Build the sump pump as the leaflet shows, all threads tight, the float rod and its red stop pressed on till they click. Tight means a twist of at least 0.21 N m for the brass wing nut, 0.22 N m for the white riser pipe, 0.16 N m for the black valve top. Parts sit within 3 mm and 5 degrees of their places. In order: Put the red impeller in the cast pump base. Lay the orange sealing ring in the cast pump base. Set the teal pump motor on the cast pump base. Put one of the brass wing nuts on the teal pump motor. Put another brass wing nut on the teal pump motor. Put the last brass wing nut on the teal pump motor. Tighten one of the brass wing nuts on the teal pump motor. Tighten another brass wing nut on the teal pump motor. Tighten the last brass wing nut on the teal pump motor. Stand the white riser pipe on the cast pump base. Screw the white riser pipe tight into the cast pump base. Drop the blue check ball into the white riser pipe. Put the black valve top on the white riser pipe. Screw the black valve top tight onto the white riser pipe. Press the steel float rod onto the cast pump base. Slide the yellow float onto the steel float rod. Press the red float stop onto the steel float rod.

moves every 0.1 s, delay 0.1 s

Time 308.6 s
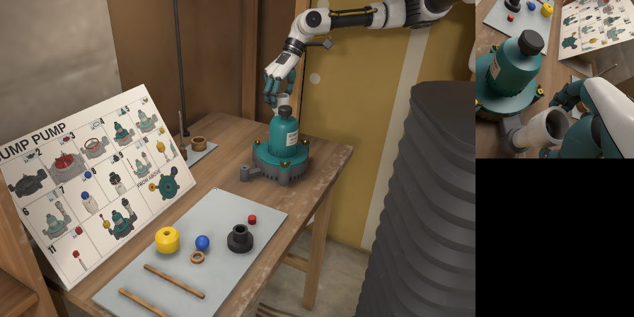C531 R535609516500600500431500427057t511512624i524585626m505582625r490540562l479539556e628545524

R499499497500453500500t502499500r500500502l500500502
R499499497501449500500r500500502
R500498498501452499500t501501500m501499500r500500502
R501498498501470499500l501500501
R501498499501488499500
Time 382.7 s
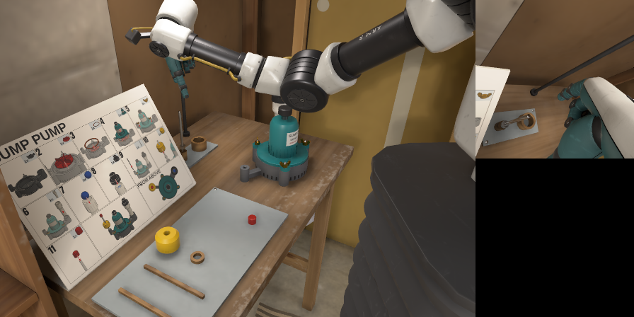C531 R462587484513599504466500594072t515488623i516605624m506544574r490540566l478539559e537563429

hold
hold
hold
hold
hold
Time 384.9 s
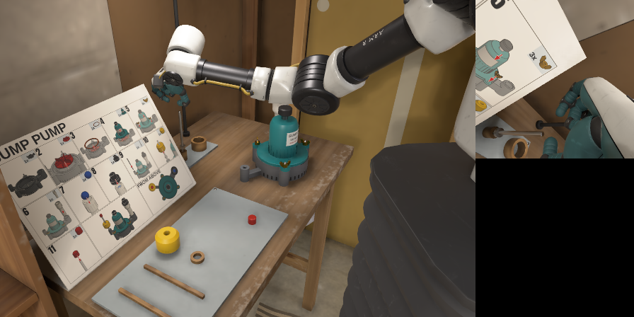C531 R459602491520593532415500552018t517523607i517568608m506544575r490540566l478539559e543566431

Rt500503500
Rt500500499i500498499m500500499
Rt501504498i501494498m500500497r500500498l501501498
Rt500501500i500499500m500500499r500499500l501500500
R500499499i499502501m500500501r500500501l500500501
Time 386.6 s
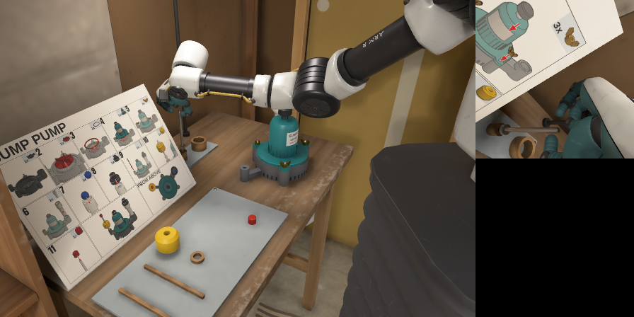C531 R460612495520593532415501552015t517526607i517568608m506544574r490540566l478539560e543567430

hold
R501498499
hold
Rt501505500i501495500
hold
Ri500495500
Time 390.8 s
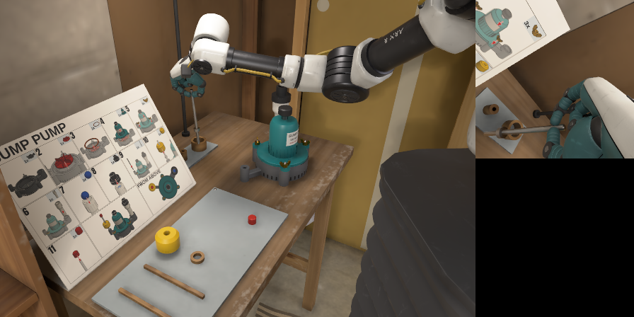C531 R473596490518593532411501546000t518536607i520553609m507545563r490543556l478541551e562562435

B481549472
B482548472
B485541476
B488531482
B492519489
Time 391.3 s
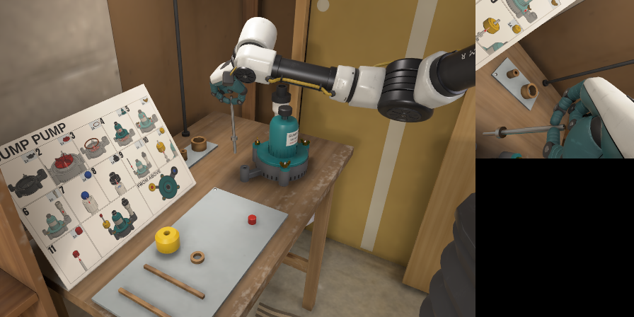C531 R500595474521593531416500555000t518536607i520553609m507545563r490543556l478541551e581562412

hold
hold
Rt502512494i502487491
hold
hold
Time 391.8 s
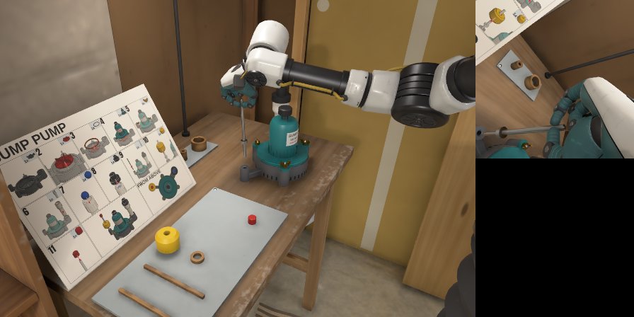C531 R504596473521593530417501556000t518535607i520553609m507545563r490543556l478541551e585562407

hold
hold
hold
hold
hold
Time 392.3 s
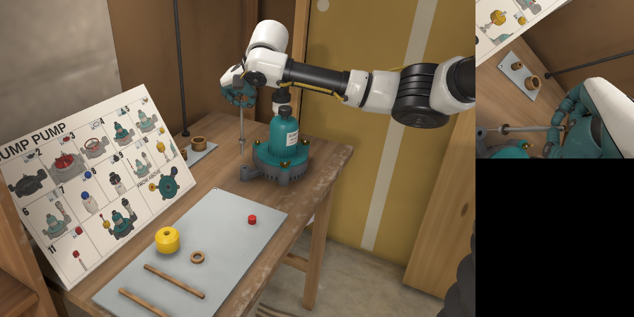C531 R504595472521593531417500556000t518535607i519553609m507545563r490543556l478541551e585562407

hold
R502504502500498500500
R503510505501496500500
R503514505501496500500
R501514502
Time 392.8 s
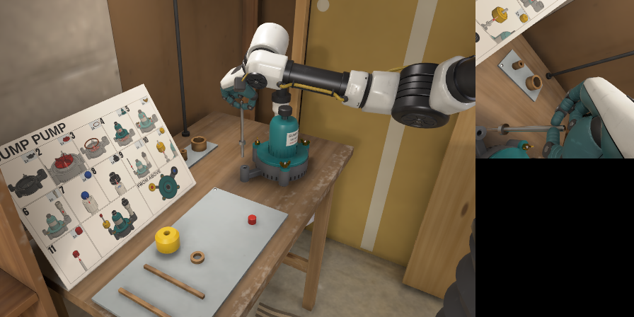C531 R505598473521593531416501554000t518535607i519553609m507545563r490543556l478541551e585562408

R500509499500499501500
hold
hold
hold
hold
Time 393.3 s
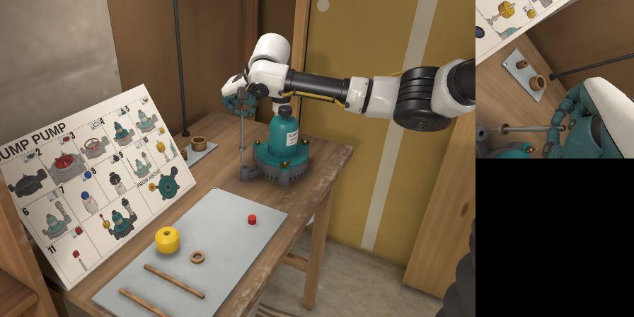C531 R505602474519593532415500552000t518535607i519553609m507545563r490543556l478541551e586563407

R504501497
R506504495
R506506496
R503505499
R501505501
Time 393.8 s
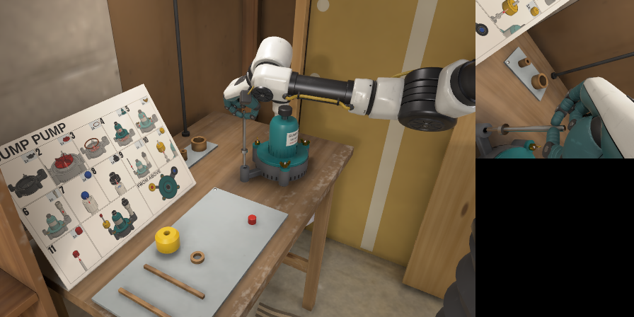C531 R506604473519593532415500552000t518535607i519553609m507545563r490543556l478541551e588564407

R500504501
R500503501
R501503500
hold
hold
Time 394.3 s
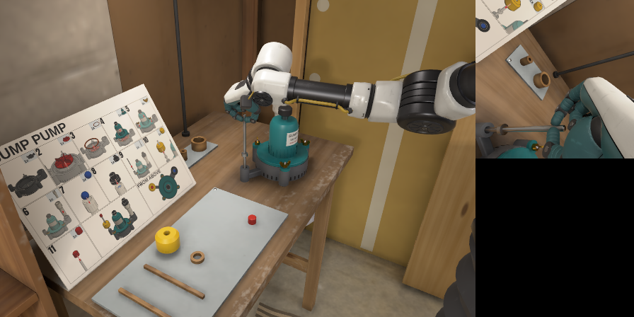C531 R506607474519593532415500552000t518535607i519553609m507545563r490543556l478541551e587564406

Ri503487489
hold
hold
R501498495
R501498492
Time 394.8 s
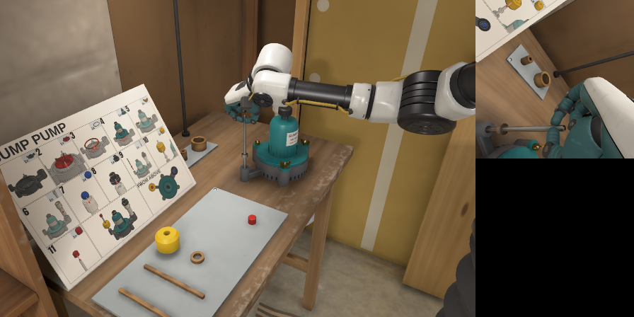C531 R506607474519593532415500552000t518535607i519553608m507545563r490543556l478541551e587565406

R502498490
R502499490
R502502493
R501506496
R500507498
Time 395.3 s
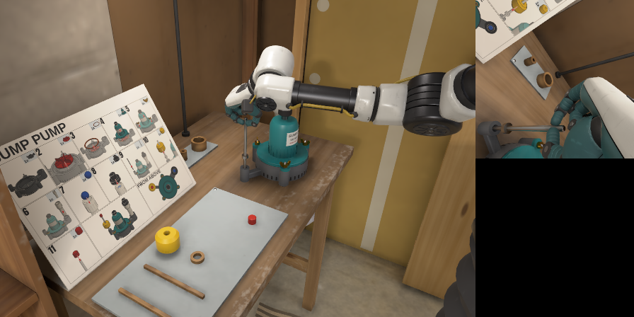C531 R507608471519593532415499552000t518535607i519553608m507545563r490543556l478541551e590566406

R500505498
R500504499
R501506499
hold
R502505498499500499500
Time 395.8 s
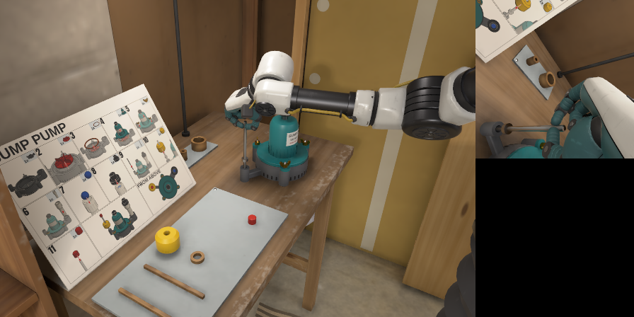C531 R507610471519593533415499552000t518535606i519553608m507545563r490543556l478541551e589567404

hold
Rt501511495i503487491
hold
R501503498
R502501498
R502499498
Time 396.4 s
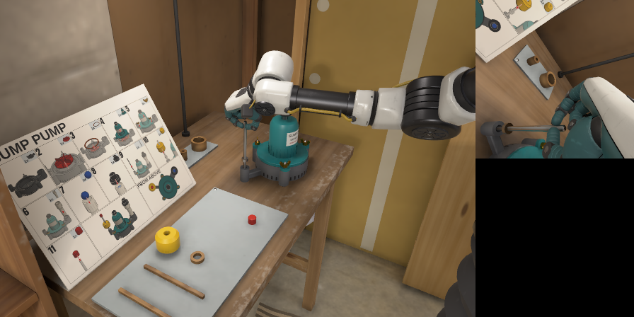C531 R507610471519593532415500552000t518535606i519553608m507545563r490543556l478541551e589567404

R501497498
R501496498
R501495498
R502494498
hold
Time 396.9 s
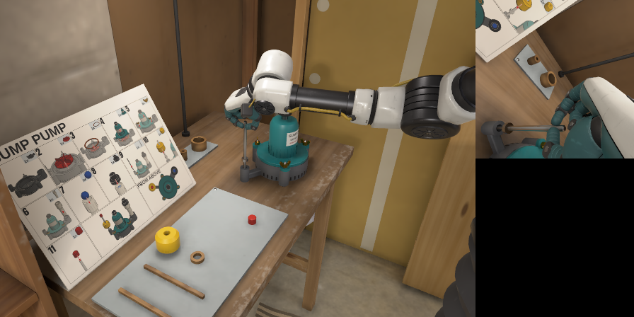C531 R507610471520593532415501552000t518536607i519553608m507545563r490543556l478541551e589566405

hold
R501496498
R501498498t501508496i503489493
Rt500503499i501496498
Rt500499500i500501500
Rt500496500i500503500
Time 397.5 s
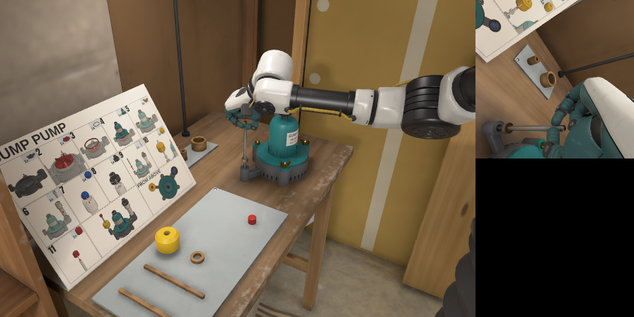C531 R507610471520593532415500552000t518536607i519554609m507545563r490543556l478541551e589566405

Rt500494501i499505499
Rt499489500i498515499m500499505r500500503l500500503
Rt499494499i498512499m500499506r500499504l500499503
Ri499506500m500500506r500498507l501498506
R501496499m500500506r500499504l500499504
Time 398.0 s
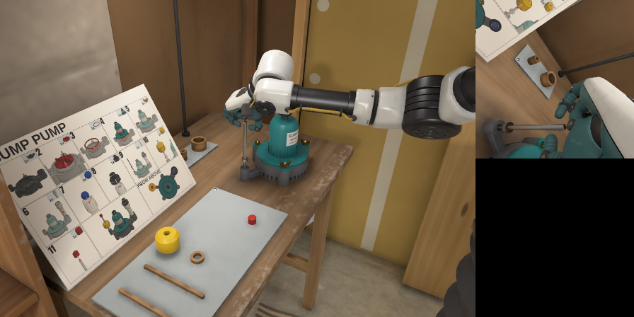C531 R507610471520593532415500552015t517526607i517567608m507544567r490542559l478541553e589566405

R501488499m500500505r499501503
R499480497500501501500r500500502l500500502
R494478488498504502500m500500502r500500502
R490482478495508504500
R487489471493510505500r500499501l501500501
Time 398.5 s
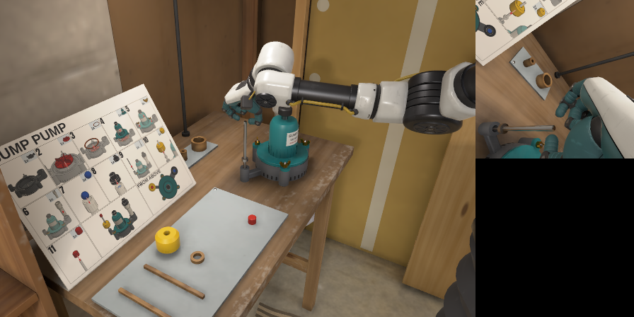C531 R506604469519593531416500554015t517526606i517568608m507544574r490541564l478540558e590565406

R486495470493511505500r500499501
R487498474493510505500r500499501
R490498480495507504500l500499501
R495498488497504502500
hold
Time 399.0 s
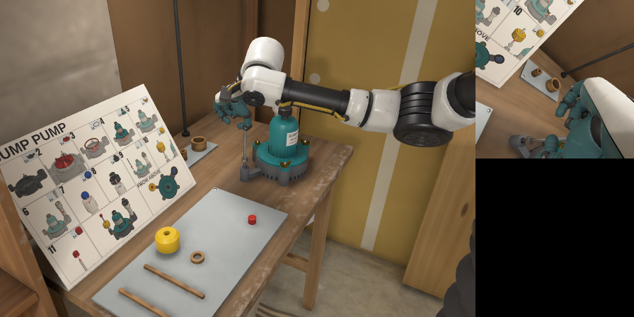C531 R500602456515597517426500567015t517526606i517568608m507544574r490540566l479539559e584569401

hold
hold
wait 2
Rt501498504i500504506m499500504
Rt501488514i500516515m499503522
Rt500474517i502528516m498525542
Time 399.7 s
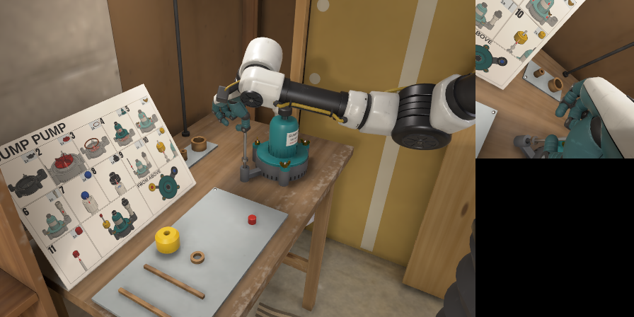C531 R499602455515598516427500568016t517526607i517569610m506544575r490540566l479539560e584569401

Rt500468511i506528508m500549542
Rt499476503i506519501m500556525
Rt498489500i504509499m502534507
Rt498495499m501517500
hold
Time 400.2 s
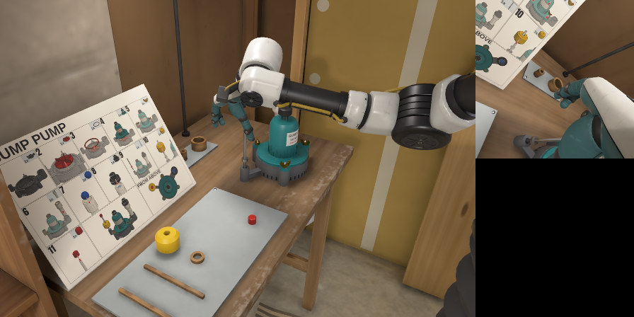C531 R499602455515598516427500568096t517490624i523605624m505600626r490540566l479539560e584569401

R500498498500500501500t499500500i501499500m500502500
R498500494501502505500
R496503488502504509500i501500500
R493506483502506513500t500506502i500499501m500496501l500501499
R492507480502507516500t500504501m500495500
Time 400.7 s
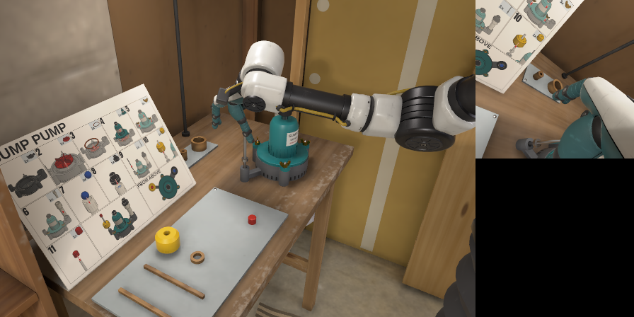C531 R498603453509598517429495570096t515489623i524601626m506605625r490540566l479539560e586570400

R491507478502508517500t500504501m500498500
R491508477502508517500t500511502i500495501m500494500r500500497l501500498
R489509475502509517500t500501500i500500499m500499500r500501500l501500501
R487511472501510516500t500506501i500498500m500496500r500500499l500500499
R485512468499512514500t500499499i500499499m500496500r500500502l500500501
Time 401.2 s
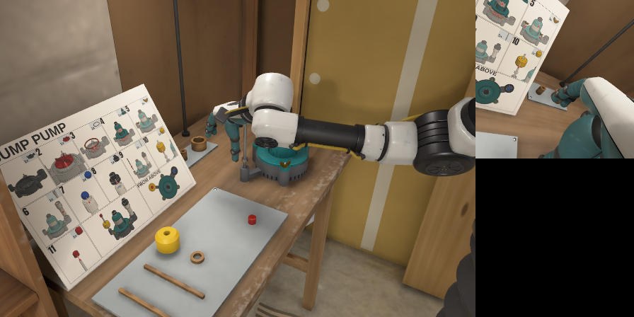C531 R493607443484597520443474578084t515499626i524597626m506598626r490540564l479539558e591579391

R483513465497514512500t500501499i500496500r500500501
R482515462495515510500m500496500
R481516461493516508500t500502500i500496500m501496500
R482515462491515507500t500504500i500496500m501496500
R483514463490514507500i500496500m500496500
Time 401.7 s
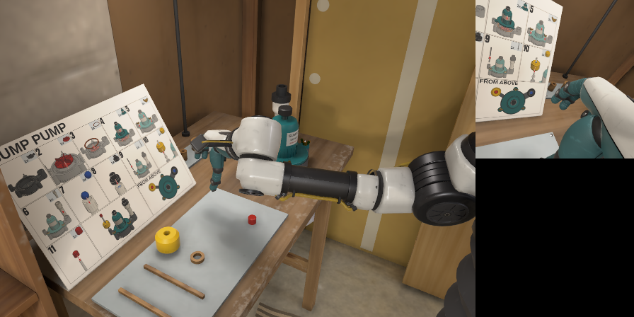C531 R484615426470593520470471591079t515499625i524594626m506593626r490540566l479539559e583588371

R486513466488513507500t500503500i500496500
R487512468487512508500t500501500i500500499
R489511470487510509500t500508500i500497500m500496499r500500499l500500499
R490511472488509509500t500502500i500499500m500499500r499500500l500499500
R492508477489508509500t500506500i500495501m500496500r500500499
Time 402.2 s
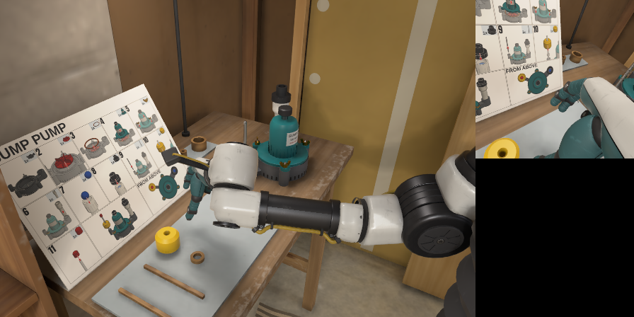C531 R476622409461592509493488599068t515505625i524589625m506588625r490540566l479539559e574589357

R494505482492506507500t500498500i500501500m500502500r500500501l500500501
R497503489495503504500m500502500
hold
hold
R501498499
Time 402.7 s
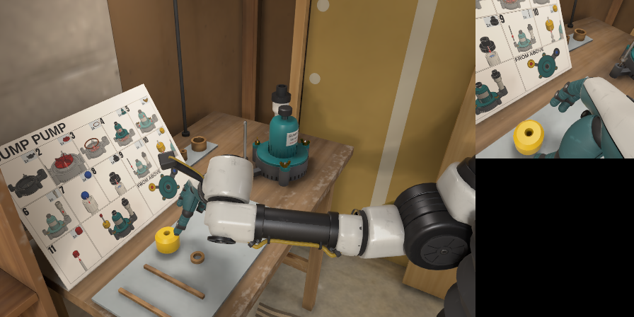C531 R473625401453588501503500600067t515506625i524588625m506588625r490540566l478539560e572589352

hold
R497502499
R488510499
R481518500
R479526500
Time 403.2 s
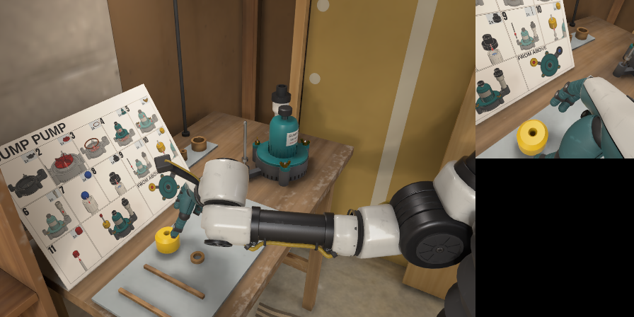C531 R470628401453588501502500600068t515506625i524589625m506588625r490540566l478539560e570588352

R484528500
R493526499
R499519499
R501511499
R501503499
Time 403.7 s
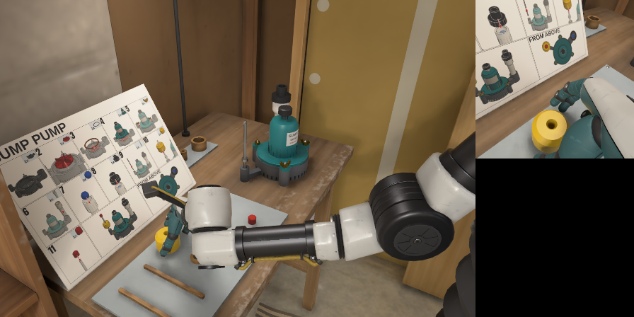C531 R464641402453588501502500600068t515506625i524589625m506588625r490540566l478539560e562584353

R501499499
hold
Rt500510500i500488500m500488500
hold
Rt500510500i500489500m500489500
Rt500502500
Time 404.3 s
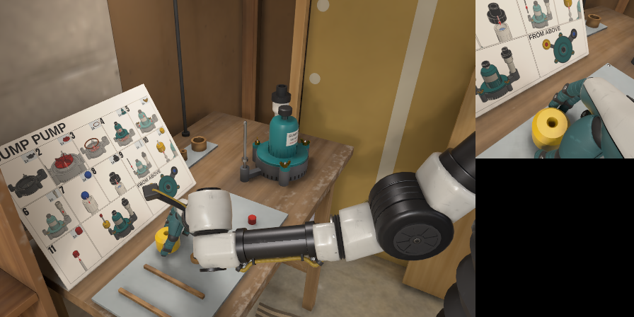C531 R464641402453588501502500600051t515513625i524579626m506579626r490540566l478539560e562584353

Rt500502499i500498499m500498499
Rt500511498i500495499m500495498r500500497l501500498
Rt501520497i499492499m500492498
Rt501521497i499491499m500491498r500500497l501500497
R501494499t502522496i499488498m500488497r500500497
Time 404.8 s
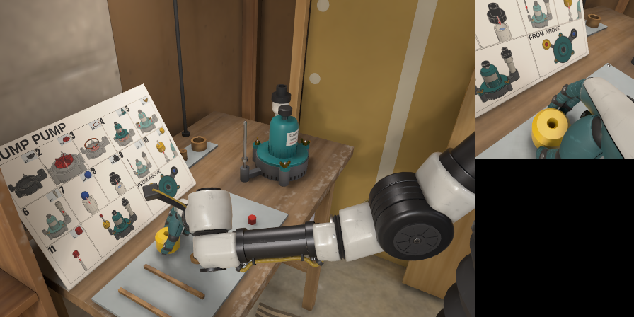C531 R464641402453588501502500600046t515515624i524576625m506576625r490540564l479539558e562584353

R501486499m500487497r500500497l501500497
R501481499r500500497
R500479499t502520496m499488497r500500497l500500498
R501484499t501519496i498490498m499489497r500501497l500500498
Rt501519497l500500498
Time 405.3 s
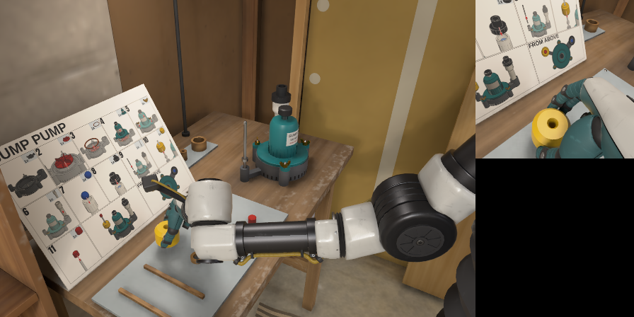C531 R464636402453588501502500600045t515516624i524575625m506575625r490540560l479539554e563585352

R501497499t501518497i499491499m500490498r500501498l500501498
hold
hold
Rt501517497m500491497r499501499l500501499
R502497500500501500500t501515498i499492499m500492498
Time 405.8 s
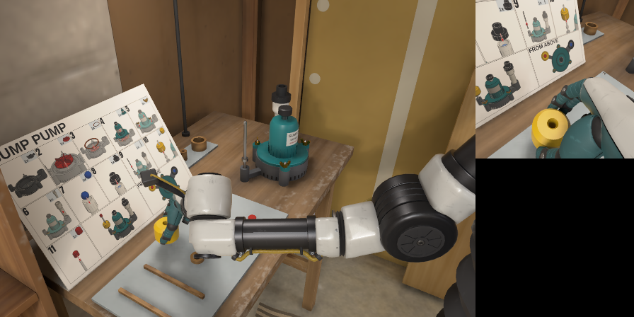C531 R464634402453588501502500600045t515515624i524575626m506575626r490541557l479540552e563585352

R507491508501504498500t501514498i499493499r500501499l500501499
R514485518502508496500m500493498r500502499
R520478528504511494500t501514498
R525474534504514492500
R528471537504515493500
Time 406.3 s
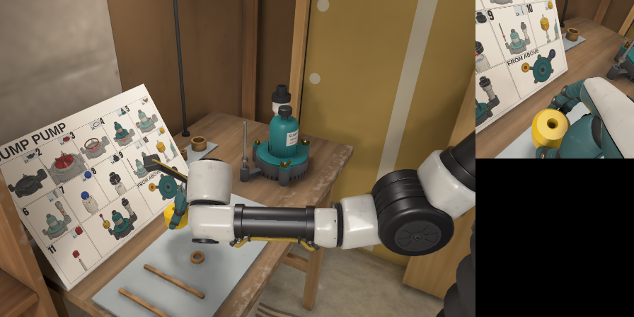C531 R470628410459591510514496599045t515515624i524575626m506575626r490543556l478542551e564585355

R529470538503516494500
R532471539502516496500
R532471538500515497500
R533471538500514499500
R533470538499514500500
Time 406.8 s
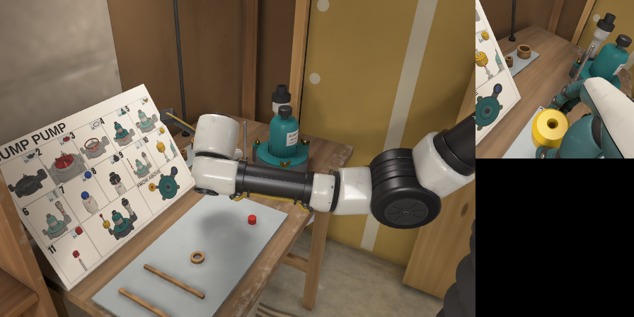C531 R486615430470593521539491592045t515515624i524575626m506575625r490543556l478542551e565583366

R534471537499515502500
R535471536499515503500
R536471535500514504500
R537471535501514505500
R536472533501513507500
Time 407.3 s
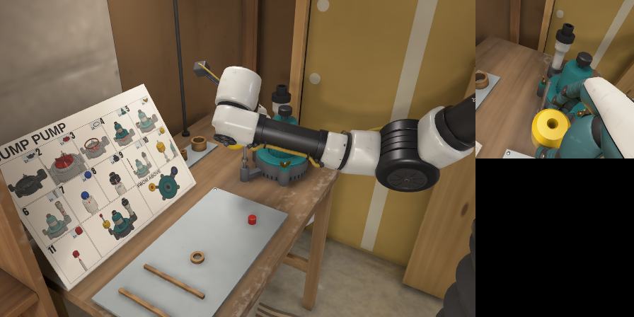C531 R502601449471592527560495580045t515515624i524575626m506575625r490543556l478542551e572578383

R534475530501512507500
R526486522501509506500
R516499513501506504500
R507504505
hold
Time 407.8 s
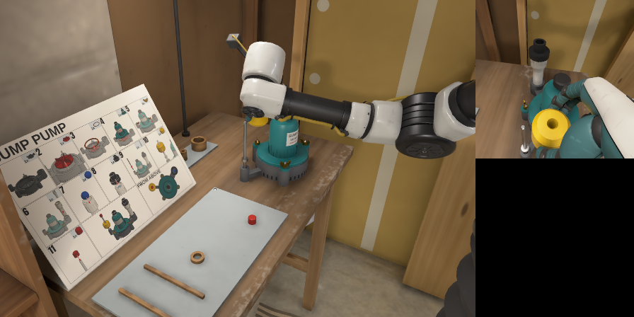C531 R515595461467588533572501569045t515515624i524575626m506575625r490543556l478542551e585572398

hold
R491499507500501498500
R483499516
R480500519500500498500
R483501517500499498500
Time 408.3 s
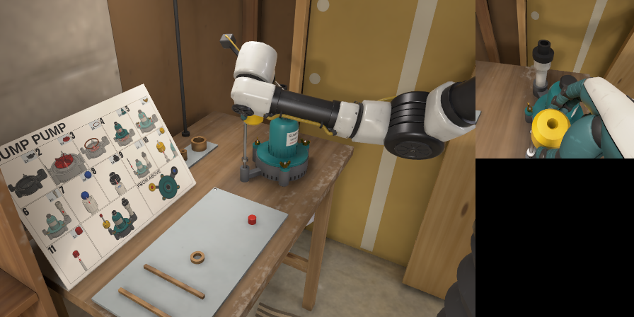C531 R511596466469589534573500568045t515515624i524575626m506575625r490543556l478542551e579571397

R490502509
R497503503
R501504499
R502504499
R501504499
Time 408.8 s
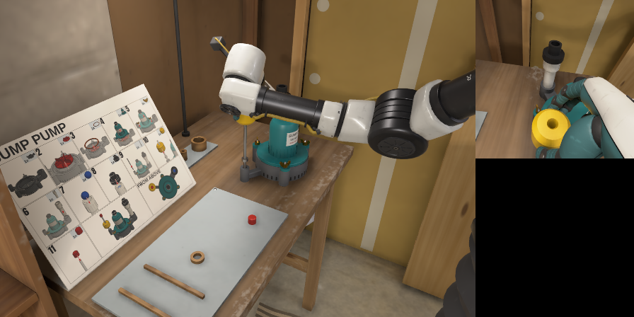C531 R507598470470590533572499569045t515515624i524575626m506575625r490543556l478542551e572570395

R500504499
R500502498
hold
hold
R501498499
hold
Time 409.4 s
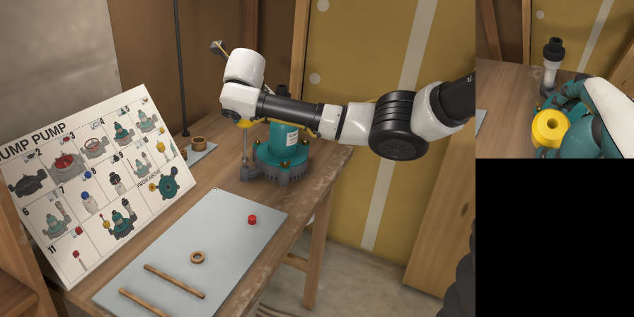C531 R507600469470589533572499569045t515515624i524575626m506575625r490543556l478542551e572570394

R501504499
R501514499
R501525499
R501529499
R501532498
R501531498
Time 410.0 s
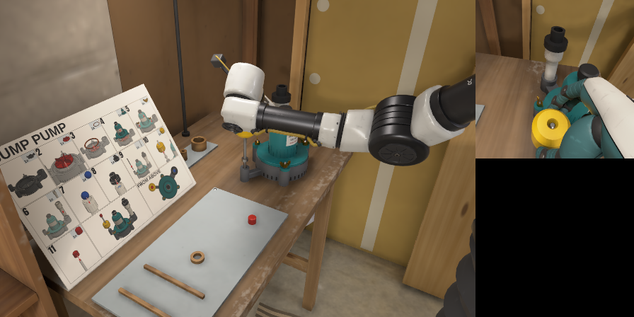C531 R507609470470590533572499569045t515515624i524575626m506575625r490543556l478542551e571572392

R501529499
R501524499
R501517499
R501512498
R501507498
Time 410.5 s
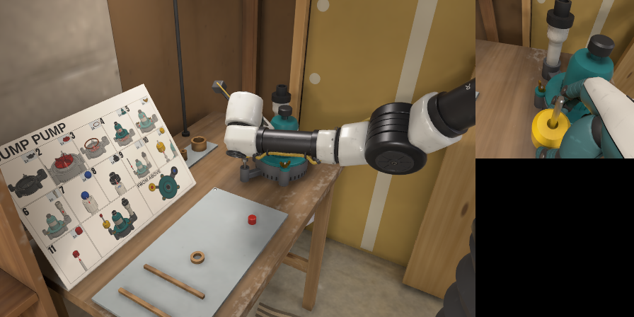C531 R507623470470590533572499569045t515515624i524575626m506575625r490543556l478542551e569573388

hold
R501499499
hold
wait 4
R502498500
hold
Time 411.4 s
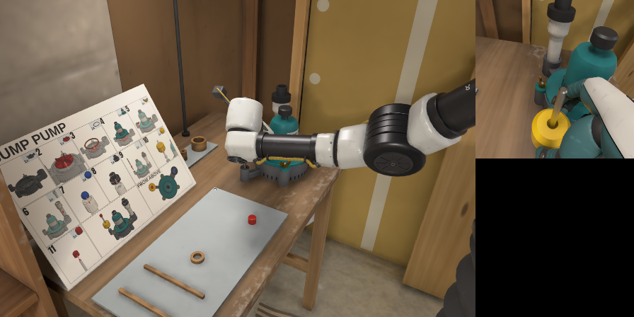C531 R507625470470589533572499569045t515515624i524575626m506575625r490543556l478542551e568573388

hold
Rt500515498i499492498
hold
Rt500512499i499494499m500494499
Rt500504500i500498500m500498500
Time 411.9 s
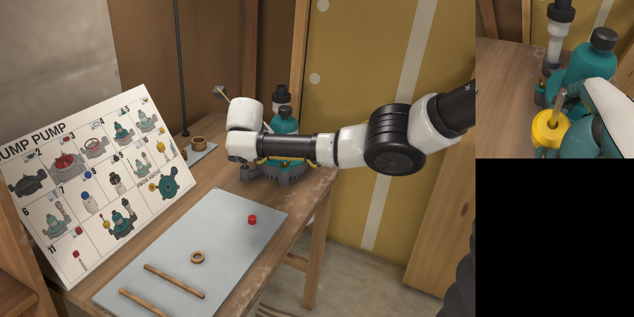C531 R508625470470589533572499569046t515514624i524575625m506575625r490543556l478542551e568573388

Rt500499500i500501500m500501500
Rt500497500i500503500m500503500
Rt500496500i500505500m500505500
Rt500490500i500513500m500512500r500498504l500499504
Rt500494500i500510500m500510500l500499503
Rt500498500m500506500r500498506l501498505
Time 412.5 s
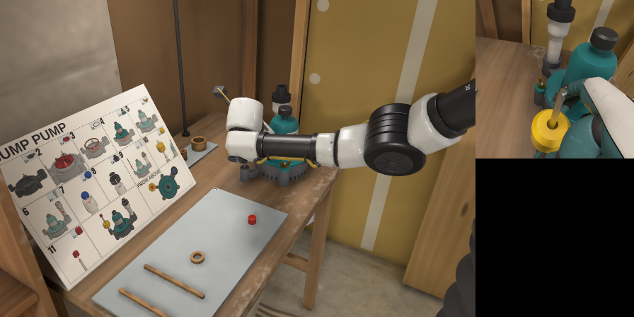C531 R508626470470590533572499569064t515506625i524585626m506585626r490542558l478541553e568573388

R501496498m500501500l500500503
R503491496r500500504l500500503
R505484494r500500502
R507478492r500500502l501500502
R509474490r500500502
